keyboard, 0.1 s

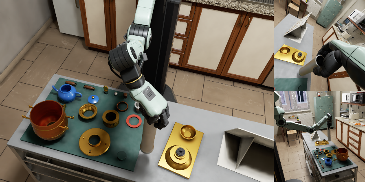R 85 757 502, 0 100 0, 78 0 -63, 44, tips 20 24 148, 31 87 149, 8 87 149, -13 51 67. Base. Camera 1093, 3 77 64, 100 -4 0

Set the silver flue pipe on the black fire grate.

> d14 r2 w2 x15
